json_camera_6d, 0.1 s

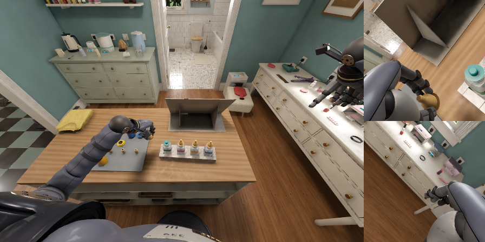R 556 -72 472, 0 68 74, 97 -17 15, 96, tips 15 -12 123, 21 106 124, 4 106 125, -13 107 122, -28 104 102. L -176 79 660, 0 67 74, -39 68 -62, 18, tips 15 -29 124, 24 -62 125, 6 -62 125, -10 -43 56, -22 -42 51. Base. Camera 706, 0 -67 -74
{"right": {"position": [0.556, -0.072, 0.472], "rotation": [-0.232, -0.716, 0.659, 0.973, -0.174, 0.154], "gripper": 0.096, "thumb": [0.015, -0.012, 0.123], "index": [0.021, 0.106, 0.124], "middle": [0.004, 0.106, 0.125], "ring": [-0.013, 0.107, 0.122], "little": [-0.028, 0.104, 0.102]}, "left": {"position": [-0.176, 0.079, 0.660], "rotation": [0.919, 0.292, -0.265, -0.395, 0.679, -0.619], "gripper": 0.018, "thumb": [0.015, -0.029, 0.124], "index": [0.024, -0.062, 0.125], "middle": [0.006, -0.062, 0.125], "ring": [-0.010, -0.043, 0.056], "little": [-0.022, -0.042, 0.051]}, "base": [0.000, 0.000, 0.000]}

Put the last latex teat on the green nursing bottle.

{"right": {"position": [0.556, -0.072, 0.472], "rotation": [-0.232, -0.716, 0.659, 0.973, -0.174, 0.154], "gripper": 0.096, "thumb": [0.015, -0.012, 0.123], "index": [0.021, 0.106, 0.124], "middle": [0.004, 0.106, 0.125], "ring": [-0.013, 0.107, 0.122], "little": [-0.028, 0.104, 0.102]}, "left": {"position": [-0.124, 0.084, 0.648], "rotation": [0.874, 0.357, -0.329, -0.485, 0.648, -0.587], "gripper": 0.003, "thumb": [0.016, -0.041, 0.121], "index": [0.023, -0.056, 0.124], "middle": [0.006, -0.057, 0.123], "ring": [-0.010, -0.043, 0.056], "little": [-0.022, -0.042, 0.051]}, "base": [0.000, 0.000, 0.000]}
